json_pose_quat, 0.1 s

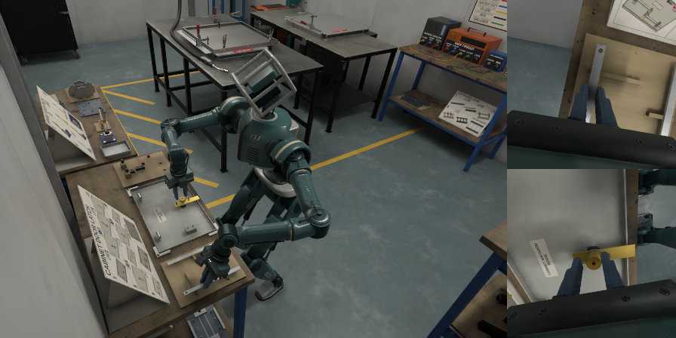R 440 -13 65, 1 -1 -100, -100 -1 -1, 30. L 541 405 41, 41 -2 -91, -3 -100 0, 13. Base. Camera 813 1013 1055, -46 -64 -62, -83 55 5
{"right": {"position": [0.440, -0.013, 0.065], "rotation": [0.000, -0.710, 0.704, -0.005], "gripper": 0.030}, "left": {"position": [0.541, 0.405, 0.041], "rotation": [0.004, 0.977, -0.016, 0.211], "gripper": 0.013}, "base": [0.000, 0.000, 0.000]}

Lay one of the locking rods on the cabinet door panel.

{"right": {"position": [0.440, -0.053, 0.076], "rotation": [0.004, -0.743, 0.669, -0.023]}, "left": {"position": [0.537, 0.386, 0.065], "rotation": [0.007, 0.978, -0.069, 0.197], "gripper": 0.000}}
